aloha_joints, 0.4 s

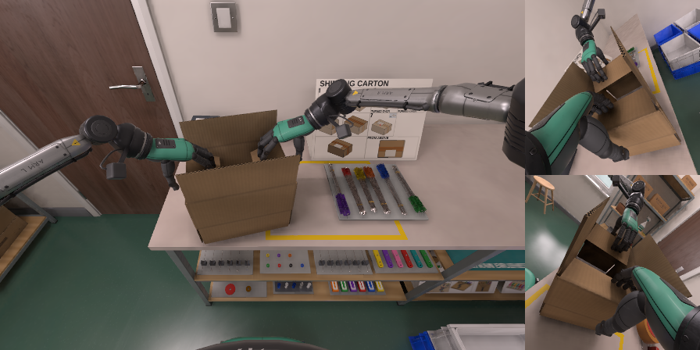R joints 97 26 -120 63 -20 54 92, 543 -49 1001, -1 17 -99, -6 98 17, 84, tips 15 -3 125, 21 96 126, 5 96 126, -12 97 122, -27 95 107. L joints 45 61 -50 103 -82 54 138, 472 177 1003, 7 -15 -99, -39 91 -16, 82, tips 15 2 125, 21 -96 125, 3 -94 125, -13 -97 122, -28 -97 106. Torso joints 359. Base. Head 0 45. Camera 93 0 1417, 69 0 -73, 0 -100 0
[0.784, 1.061, -0.869, 1.789, -1.429, 0.947, 2.403, 0.86, 0.015, 0.002, 0.125, 0.021, -0.096, 0.125, 0.003, -0.094, 0.125, -0.013, -0.097, 0.122, -0.028, -0.097, 0.106, 1.692, 0.450, -2.102, 1.103, -0.352, 0.942, 1.611, 0.87, 0.015, -0.003, 0.125, 0.021, 0.096, 0.126, 0.005, 0.096, 0.126, -0.012, 0.097, 0.122, -0.027, 0.095, 0.107, 0.359, 0.000, 0.000, 0.000, 0.000, 0.786]

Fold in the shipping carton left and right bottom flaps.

[0.739, 1.109, -0.812, 1.836, -1.340, 0.876, 2.374, 0.85, 0.015, 0.002, 0.125, 0.021, -0.096, 0.125, 0.004, -0.093, 0.126, -0.013, -0.096, 0.122, -0.028, -0.098, 0.106, 1.686, 0.516, -2.044, 1.149, -0.304, 0.942, 1.588, 0.85, 0.015, -0.003, 0.125, 0.021, 0.096, 0.126, 0.004, 0.094, 0.126, -0.012, 0.097, 0.122, -0.028, 0.097, 0.106, 0.359, 0.000, 0.000, 0.000, -0.001, 0.785]
